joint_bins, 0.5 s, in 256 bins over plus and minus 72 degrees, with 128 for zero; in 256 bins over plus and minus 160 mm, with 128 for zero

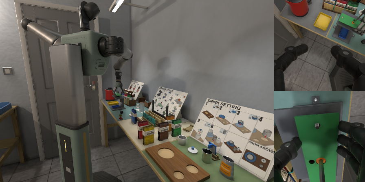R joints 88 -15 -120 53 -63 17 20, 552 113 979, -2 4 -100, -80 59 4, 55, tips 0 -37 145, 23 36 146, 0 36 146, -23 36 146. L joints 41 136 -38 138 -29 18 -154, 415 423 1321, 62 -17 -77, -25 -97 1, 36, tips 0 28 145, 23 -102 129, 0 -26 147, -23 -100 132. Torso joints 906. Base. Camera -624 -772 1296, 86 47 -19, 48 -88 -1

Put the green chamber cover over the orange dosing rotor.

129 129 127 131 130 128 130 82 128 128 128 128 128 128 128 128 128 128 128 128 128 128 128 128 128 128 128 73 128 128 128 128 128 128 128 128 128 128 128 128 128 128 128 128
